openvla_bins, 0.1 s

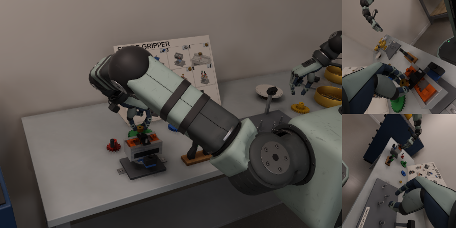R 434 -75 1173, -5 86 51, -100 -3 -6, 10, tips 12 23 104, 12 56 105, 5 37 62, -8 34 55. L -96 38 1046, -1 86 50, -89 21 -39, 15, tips 13 -26 104, 20 -54 105, 5 -52 105, -8 -36 47. Base. Camera 1520, 6 -86 -51

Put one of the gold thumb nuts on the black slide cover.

128 128 128 128 128 128 32 128 128 128 128 128 128 128 128 128 128 128 128 128 128 128 128 128 128 0 128 128 128 128 128 128 128 128 128 128 128 128 128 128 128
